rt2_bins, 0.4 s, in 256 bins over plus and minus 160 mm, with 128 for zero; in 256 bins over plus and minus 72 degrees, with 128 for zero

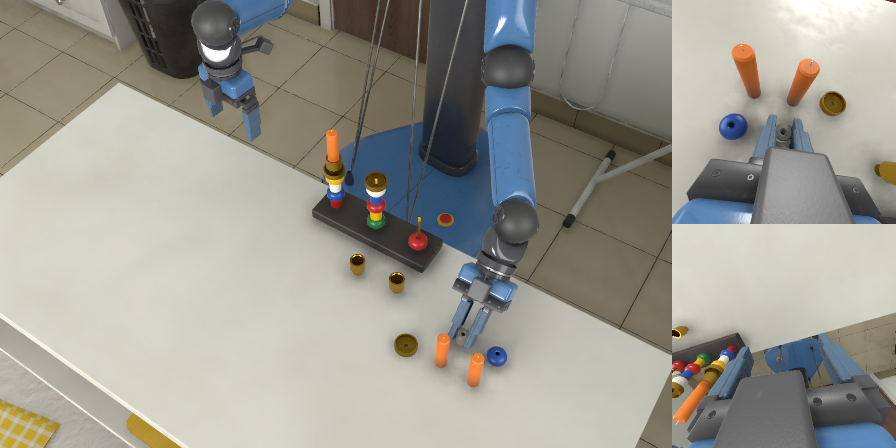R 638 2 206, 0 0 -100, 0 -100 0, 94. L 644 556 25, 70 9 -71, 12 -99 0, 22. Camera 1276 889 1217, -44 -44 -78, -67 74 -4

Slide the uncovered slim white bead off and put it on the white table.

0 128 128 128 128 128 128 0 128 128 126 128 128 128 202
